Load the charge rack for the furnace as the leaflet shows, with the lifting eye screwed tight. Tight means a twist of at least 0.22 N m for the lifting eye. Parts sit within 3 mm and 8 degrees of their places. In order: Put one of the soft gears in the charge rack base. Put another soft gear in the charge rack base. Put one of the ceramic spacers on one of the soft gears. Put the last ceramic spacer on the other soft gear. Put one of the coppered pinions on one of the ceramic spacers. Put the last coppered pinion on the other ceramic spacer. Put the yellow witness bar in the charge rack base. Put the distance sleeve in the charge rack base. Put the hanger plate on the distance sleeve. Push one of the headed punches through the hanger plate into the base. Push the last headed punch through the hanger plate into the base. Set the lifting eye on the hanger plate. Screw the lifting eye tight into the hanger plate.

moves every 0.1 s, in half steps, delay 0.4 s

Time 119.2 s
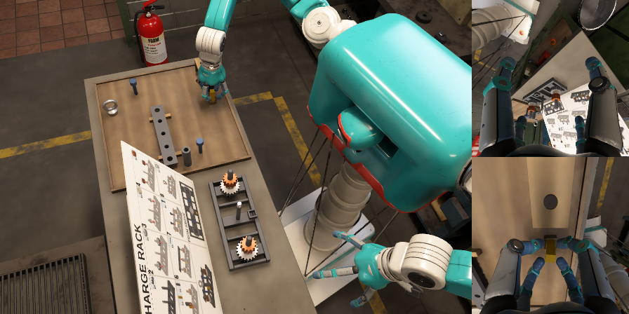C558 R490738457500600500588500453032t500477623i523500623m500523623r478500623e517650515 L566705306466592520520528406126t500573623i573500623m500427623r427500623e647630268

R498482501500538500500
R499486503500536500500t500496500i504500500m500504500r496500500
R501486502500536500500
R503486501500538500500m500504500r496500500
R503488501500538500500t500496500i505500500m500505500r495500500
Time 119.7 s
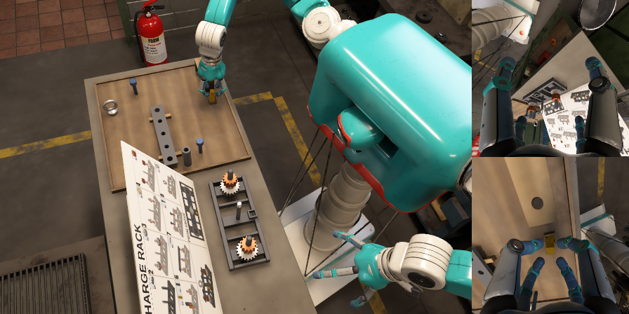C558 R490733457500600500572500430032t500477623i523500623m500523623r478500623e519648516 L567705306466592520520528406126t500573623i573500623m500427623r427500623e647630268

R501490502500536500500t500496500
R501490502500530500500t500494500i506500500m500506500r493500500
R502492499500526500500t500497500i504500500m500504500r496500500
R502494499500518500500t500493500i507500500m500507500r493500500
R502496499500512500500t500495500
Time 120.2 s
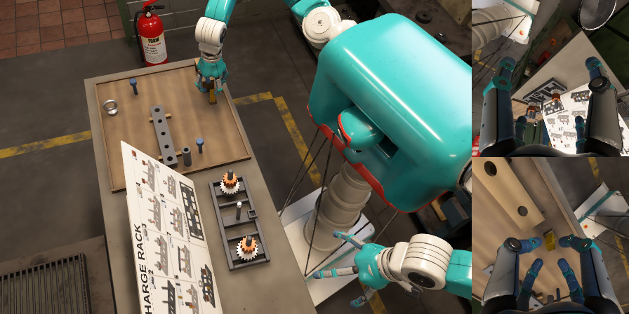C558 R490730457500600500543500410042t500472623i528500623m500528623r472500623e520647516 L566705306466592520520528406126t500573623i573500623m500427623r427500623e647630268

R501496502
hold
hold
hold
Rt500498500i503500501m500502500r497500501
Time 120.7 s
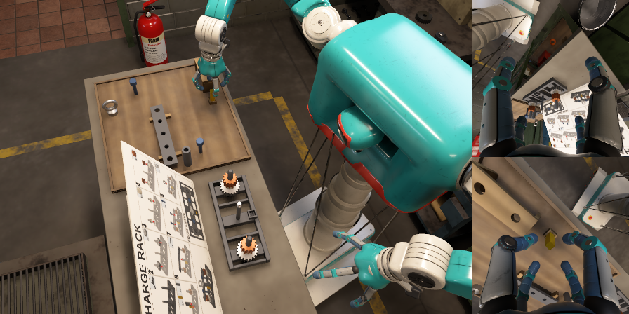C558 R490729457500600500527500404057t500465623i535500623m500535623r465500623e521647516 L566705306466592520520528406126t500573623i573500623m500427623r427500623e647630268

Rt500489502i514500501m500511502r484500502
Rt500480503i536500498m500523503r466500500
Rt500471501i547500491m500531500r454500492
Rt500474498i539500489m500526498r461500488
Ri527500486m500516497r476500488
Ri514500491r489500493
Ri509500493r490500492
